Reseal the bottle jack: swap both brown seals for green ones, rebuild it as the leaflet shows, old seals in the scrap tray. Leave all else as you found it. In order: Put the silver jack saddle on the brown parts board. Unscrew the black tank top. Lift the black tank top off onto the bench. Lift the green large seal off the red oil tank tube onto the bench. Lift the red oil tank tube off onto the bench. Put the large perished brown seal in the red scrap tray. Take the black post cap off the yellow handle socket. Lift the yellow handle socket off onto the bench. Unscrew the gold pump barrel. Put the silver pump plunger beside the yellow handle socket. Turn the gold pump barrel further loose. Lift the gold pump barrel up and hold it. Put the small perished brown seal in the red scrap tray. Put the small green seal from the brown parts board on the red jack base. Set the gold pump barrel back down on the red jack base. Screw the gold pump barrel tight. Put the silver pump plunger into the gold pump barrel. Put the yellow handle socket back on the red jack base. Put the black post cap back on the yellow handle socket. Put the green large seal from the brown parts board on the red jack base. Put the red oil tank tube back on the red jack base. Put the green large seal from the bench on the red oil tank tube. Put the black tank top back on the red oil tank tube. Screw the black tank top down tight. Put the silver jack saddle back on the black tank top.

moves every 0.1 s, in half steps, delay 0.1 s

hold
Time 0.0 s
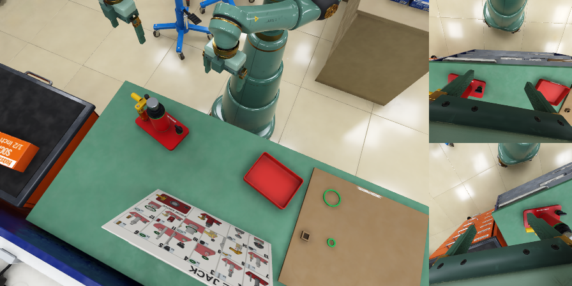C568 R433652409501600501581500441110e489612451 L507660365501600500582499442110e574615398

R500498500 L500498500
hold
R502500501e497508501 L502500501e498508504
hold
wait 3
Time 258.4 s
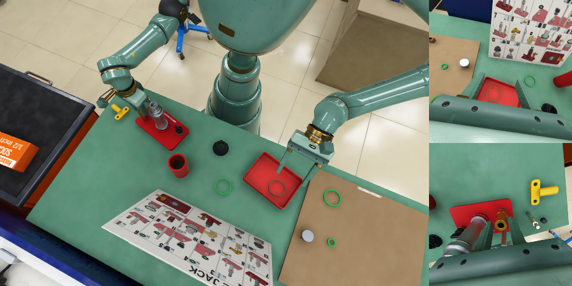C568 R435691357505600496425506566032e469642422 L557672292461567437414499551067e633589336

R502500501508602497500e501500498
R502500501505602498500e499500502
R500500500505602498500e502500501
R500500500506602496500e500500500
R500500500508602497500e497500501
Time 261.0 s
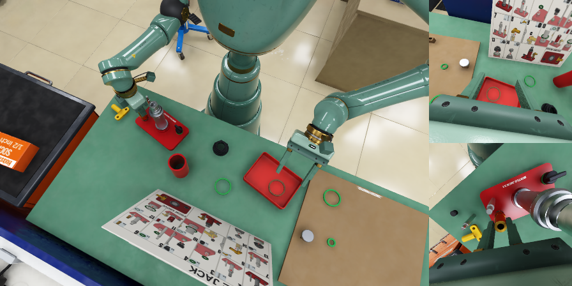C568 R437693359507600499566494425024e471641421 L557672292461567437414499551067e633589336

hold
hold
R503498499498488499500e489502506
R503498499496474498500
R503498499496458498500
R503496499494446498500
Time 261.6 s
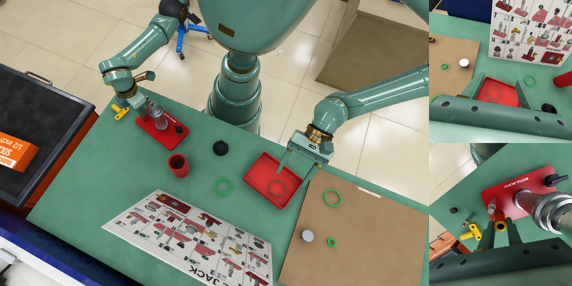C568 R437693359506600499573495431024e469642422 L557672292461567437414499551067e633589336

R503496499494440498500
R502496501494440498500e475502513
R502494501494440498500
R502494501494440498500
R502494501496440498500e490500504
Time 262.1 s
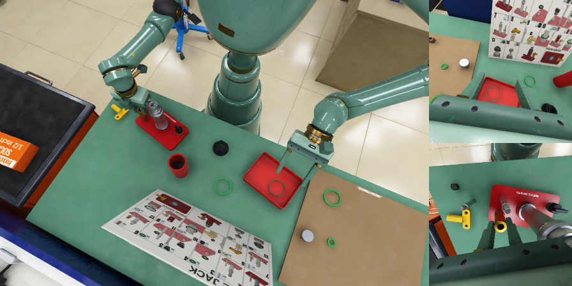C568 R437693359506600499597494477024e464642425 L557672292461567437414499551067e633589336

R502492501496442498500
R502492501496442498500e498498499
R502490501496440500500
R502490501496440500500e499498497
R502490501496440498500
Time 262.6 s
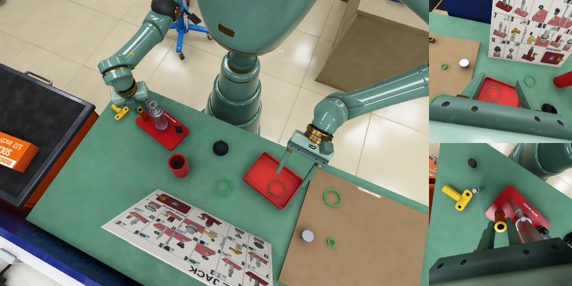C568 R436692359505600498595496530024e463643426 L557672292461567437414499551067e633589336

R503488499498440499500e498496495
R503488499497442501500
R503488499497454501500e497498497
R503488499498466499500e500498494
R503488499500482500500
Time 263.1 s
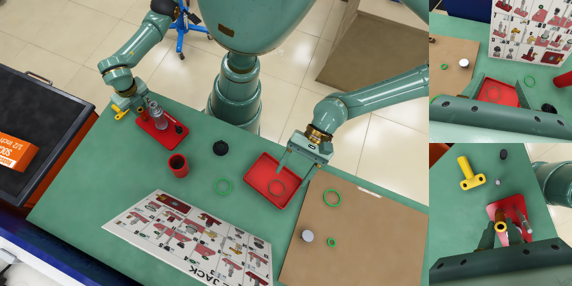C568 R435692359505600498568498573023e463643426 L557672292461567437414499551067e633589336

hold
hold
R502490501498488499500
R502490501498474499500
R503490499498458499500e491496501
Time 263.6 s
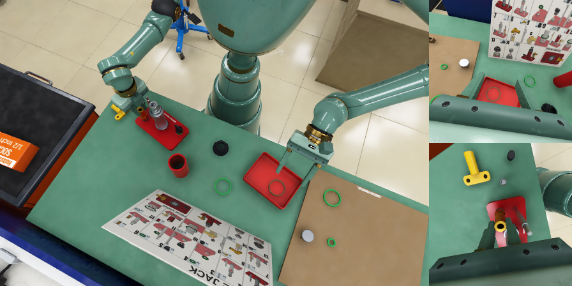C568 R435692359505600498559499580023e463643425 L557672292461567437414499551067e633589336

R503490499496448500500
R503490499496442500500e500498500
R503490499495440502500
R503490499493440501500e502502501
R503490499493440501500e502502501
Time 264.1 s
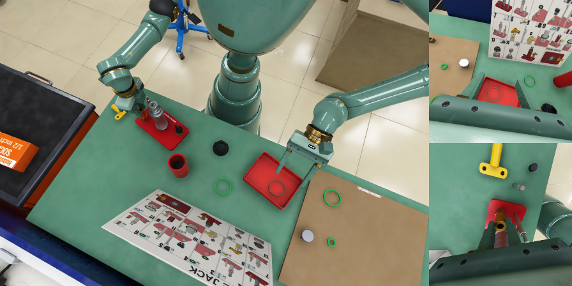C568 R435692358505600499517500599023e462642425 L557672292461567437414499551067e633589336

R503490499493442501500e504502502
R503490499493440501500e501502503
R503490499491440501500e503502503
R503490499491440501500e502502505
R503490499491440501500e503502503
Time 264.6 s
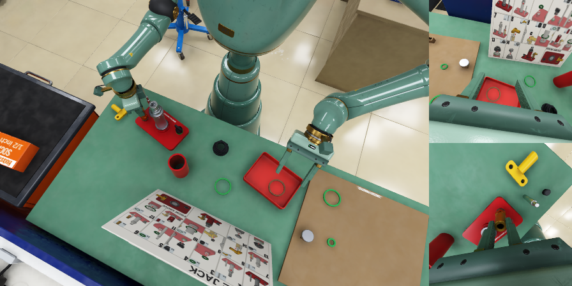C568 R435692358505600499464503593023e462642425 L557672292461567437414499551067e633589336

R503490499492440499500
R503490499492442499500e494502504
R500496500494444500500e502502501
R499500502497452501500
R499500502499466502500
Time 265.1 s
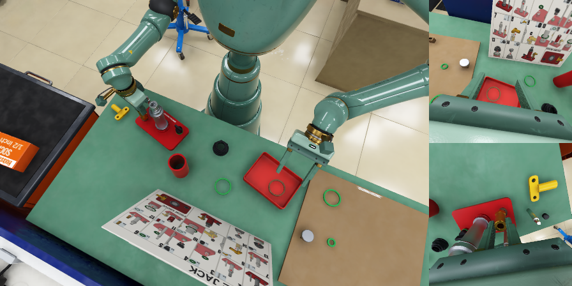C568 R436691357506600496421507561023e462642425 L558672292461567437414499551067e633589336

R499498502499482502500
R499498502
hold
R499500502500500500500
R500498500
R500490500
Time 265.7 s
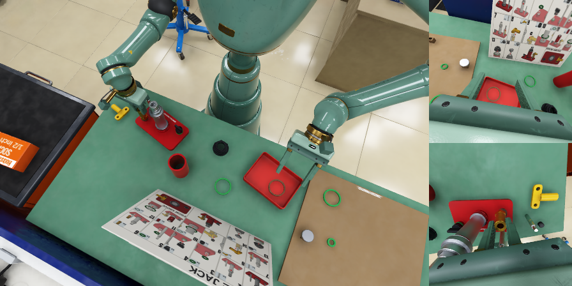C568 R436691357506600496412507547023e461642426 L557672292461567437414499551067e633589336

R502480501
R499470502
R499462502
R490462504501500503500
R482466508503500503500
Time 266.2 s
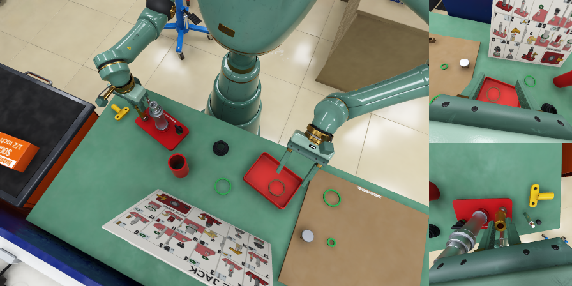C568 R436685357505600496412507547023e459642426 L557672292461567437414499551067e633589336

R477468508502500505500
R477468508502500505500
R477468508504502506500
R476470510504500506500
R472478514
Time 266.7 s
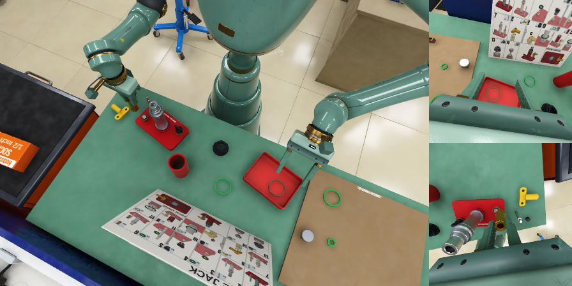C568 R430677359501600498412501548023e452639427 L557672292461567437414499551067e633589336

R470490520
R467494523
R467496523
R467496523
R467496523
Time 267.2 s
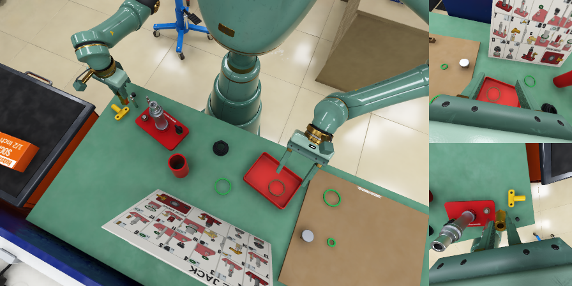C568 R422674363499600499412500547023e446638430 L557672292461567437414499551067e633589336

R467496523
R467496523
R467496523
R467496523
R467494523
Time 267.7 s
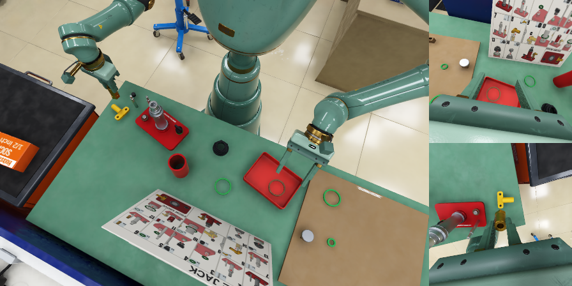C568 R413673369499600499412500547023e442638434 L557672292461567437414499551067e633589336

R468494524
R474494520
R481496514
R491496507
hold
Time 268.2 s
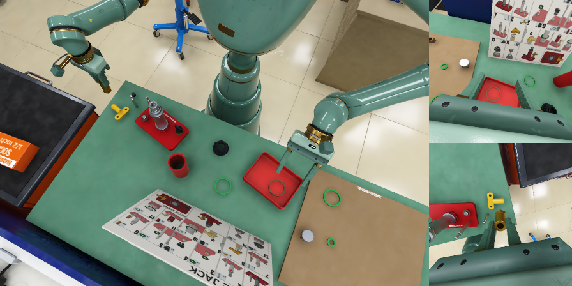C568 R406673374499600499412500548023e439637437 L557672292461567437414499551067e633589336

hold
hold
R500504500 L499504502
R498516499e513524490 L499518502e503522503
R500534500e522546483 L502536501e504542506
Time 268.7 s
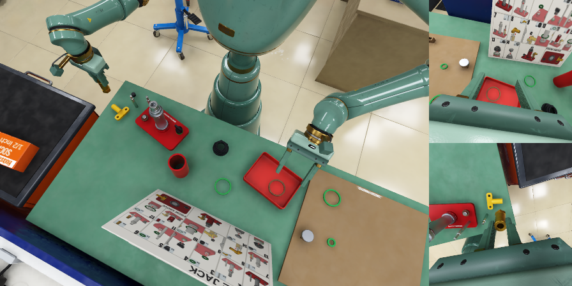C568 R406673374499600499412500547023e439637437 L557673292461567437414499551067e633589336

R502546501e527558481 L502548501e505552504
R500546500e527554481 L501546498e501550503
R500540500e521550481 L500538500e501544503
R500524500e515540485 L500524500e504532502
hold
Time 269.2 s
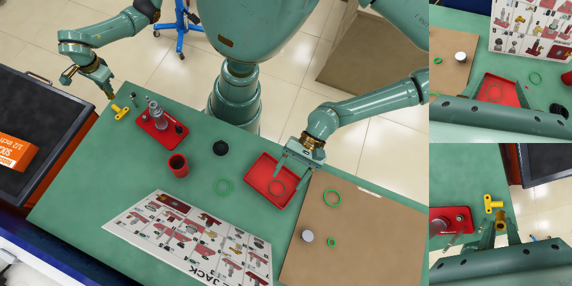C568 R406685374499600499412500548023e445650433 L557684292461567437414499551067e634601337

Re510504491
hold
hold
hold
L487498510
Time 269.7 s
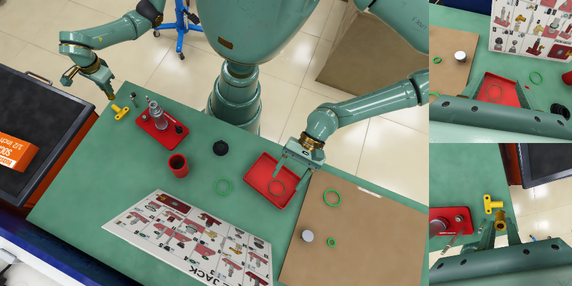C568 R406685374499600499412500548023e447652431 L557684292461567437414499551067e634603337

L473494523497502501500
L455490535
L445488544497502503493
L438486545497502503500
L436488545497502503500
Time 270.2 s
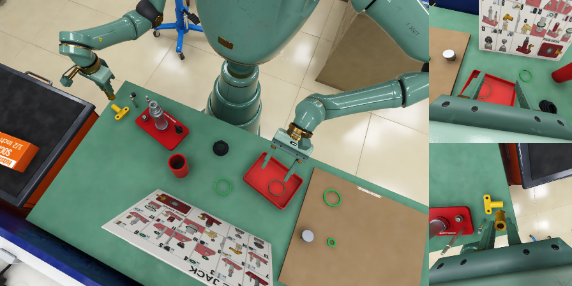C568 R406685374499600499412500548023e447652431 L548682299459565436415499553060e632608336

L436490545497504503493
L437490547
L437488547497502501493
L436488545497502503500
L438488545497504503493
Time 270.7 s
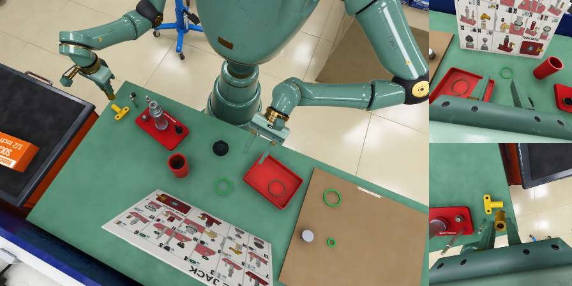C568 R406685374499600499412500548023e447652431 L531680311457563435416499555046e623623336

L439488546497504503500
L439486548495502502497
L437486547495502502500
L437486547497502503500
L436486545497504503500
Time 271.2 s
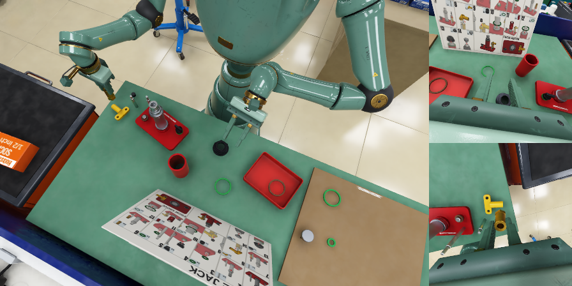C568 R406685374499600499412500548023e447652431 L514677323454560434418499557036e610639339

L438486545497504503500
L439488546497504503500
L442496550497504503500
L442508550496504505500
L442514550496504505500
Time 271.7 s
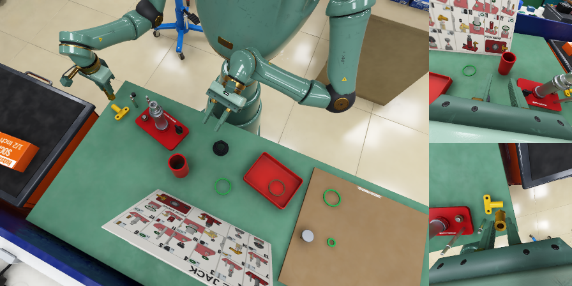C568 R406685374499600499412500548023e447652431 L498675335450556434420499560036e593651346

L442514551496504505500
L442514550497506503500
L444514546497506503500
L442516545496506505500
L441516547496506505500
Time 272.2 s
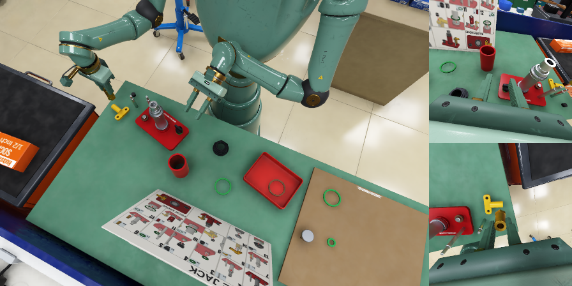C568 R406685374499600499412500548023e447652431 L483679347446552434422498563036e578658354

L441514547496506505500
L439512548496506505500
L439514548497504503500
L441516547497504503500
L447518543e447496523
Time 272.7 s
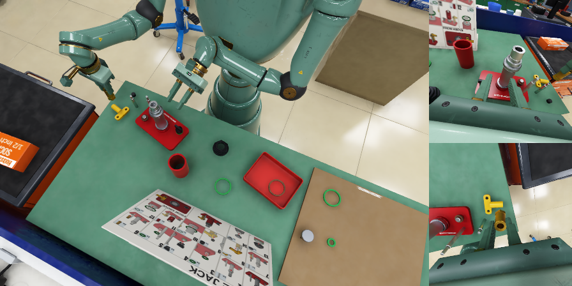C568 R406685374499600499412500548023e447652431 L467683359442548434425499566036e564660362

L452520536
L456522533500502500500
L456524533
L456522533
L456522527
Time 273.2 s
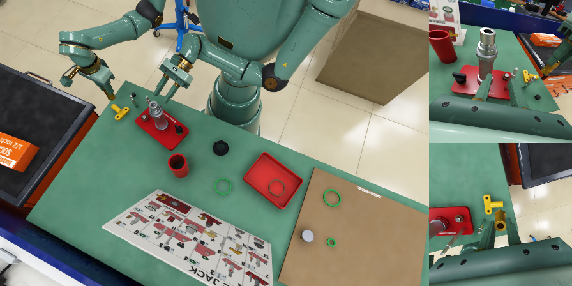C568 R406685374499600499412500547023e447652431 L454689369441547434425499567036e550659369

L460528503
L462536476
L463538459
L464534457
L469528465e466474483
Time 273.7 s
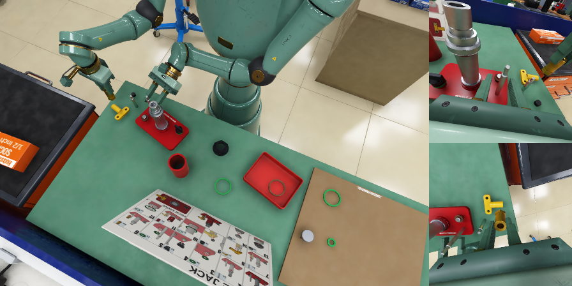C568 R406685374499600499412500548023e447652431 L443697365440546434426499567036e540655372

L478520476
L490510487e483484489
hold
hold
hold
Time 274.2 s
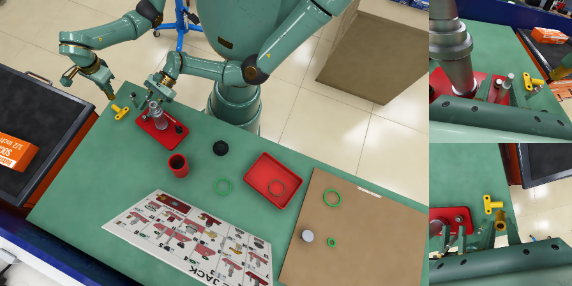C568 R406685374499600499412500547023e447652431 L439701361440547435426498567036e534650370

L500500500
hold
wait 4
Le492490488
Le480478474
Le474470469
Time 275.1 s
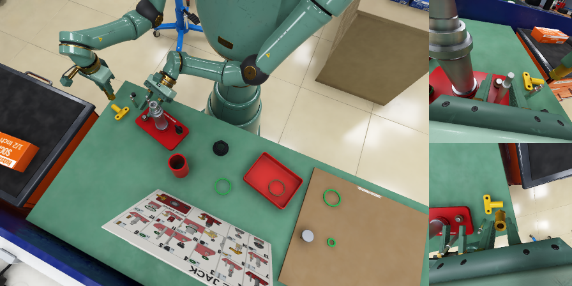C568 R406685374499600499412500548023e447652431 L439701361440547435426499567036e533649369

Le472468473
Le471466477
Le475470483
hold
hold
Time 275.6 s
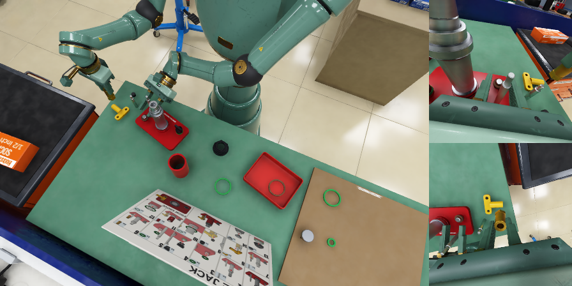C568 R406685374499600499412500548023e447652431 L439701361440546435426498567036e527641362

hold
hold
L500504500
L498508499
L499512497500502500500
L497514497
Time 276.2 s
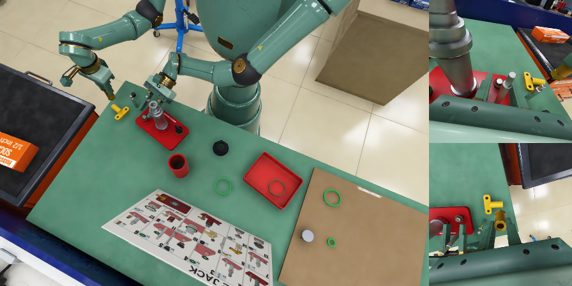C568 R406685374499600499412500548023e447652431 L439702360440547435426498567036e526641363

L495516496500502500500
L494516498
L495518496500502500500
L496516494
L496512494500502500500
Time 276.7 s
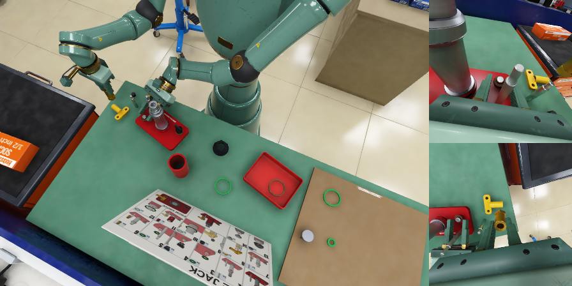C568 R406685374499600499412500548023e447652431 L437707359439547436427499568036e525641365

L498510495
hold
hold
hold
hold
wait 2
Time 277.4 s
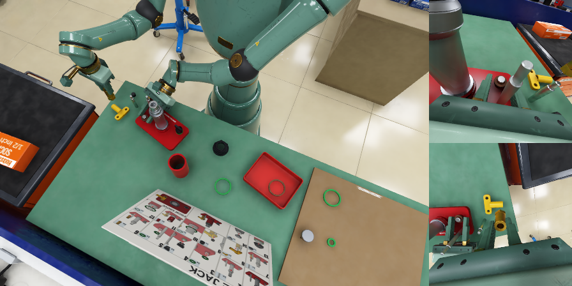C568 R406685374499600499412500548023e447652431 L437709358439547436427499569036e524641367

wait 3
L500500500500500500493
hold
L501498503500500500493
hold
L502500501500500500493
hold
